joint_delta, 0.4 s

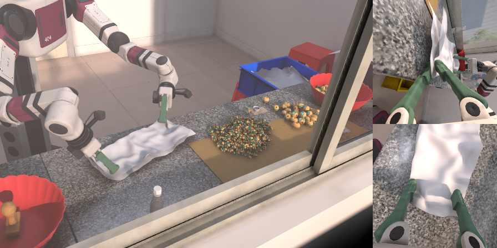R joints 23 57 86 80 -90 -49, 488 -418 773, 29 41 -87, 84 -54 2, 79. L joints 63 -11 34 66 -58 17, 587 -160 768, 17 -92 -36, 7 -35 93, 1. Torso joints 595. Camera 845 -1125 1433, -15 82 -56, 97 23 8

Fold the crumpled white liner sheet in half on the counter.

R489495508485516495499 L515502471515508485499
